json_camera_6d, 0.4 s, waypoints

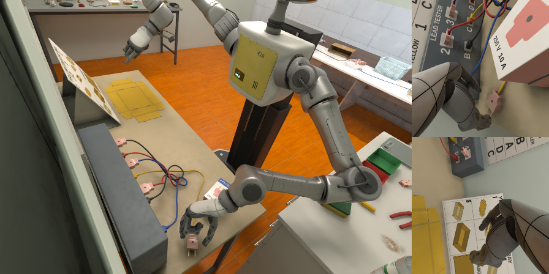R -338 -353 955, -63 42 65, -34 61 -72, 30, tips 13 19 134, 16 83 135, 7 47 80, -11 43 71. L -34 298 624, -24 96 16, 96 26 -8, 32, tips 13 -17 134, 16 -85 135, 7 -47 80, -11 -43 71. Base. Camera 686, 14 -73 -67
{"right": {"position": [-0.338, -0.353, 0.955], "rotation": [0.696, 0.675, 0.244, -0.340, 0.609, -0.717], "gripper": 0.030, "thumb": [0.013, 0.019, 0.134], "index": [0.016, 0.083, 0.135], "middle": [0.007, 0.047, 0.080], "ring": [-0.011, 0.043, 0.071]}, "left": {"position": [-0.034, 0.298, 0.624], "rotation": [0.115, -0.137, 0.984, 0.963, 0.259, -0.077], "gripper": 0.032, "thumb": [0.013, -0.017, 0.134], "index": [0.016, -0.085, 0.135], "middle": [0.007, -0.047, 0.080], "ring": [-0.011, -0.043, 0.071]}, "base": [0.000, 0.000, 0.000]}

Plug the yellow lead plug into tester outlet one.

{"right": {"position": [-0.338, -0.354, 0.955], "rotation": [0.697, 0.675, 0.243, -0.340, 0.609, -0.717], "gripper": 0.030, "thumb": [0.014, 0.019, 0.134], "index": [0.016, 0.083, 0.135], "middle": [0.007, 0.047, 0.080], "ring": [-0.011, 0.044, 0.071]}, "left": {"position": [-0.039, 0.320, 0.644], "rotation": [0.123, -0.136, 0.983, 0.961, 0.264, -0.083], "gripper": 0.033, "thumb": [0.013, -0.017, 0.134], "index": [0.016, -0.084, 0.135], "middle": [0.007, -0.047, 0.080], "ring": [-0.011, -0.043, 0.071]}, "base": [0.000, 0.000, 0.000]}
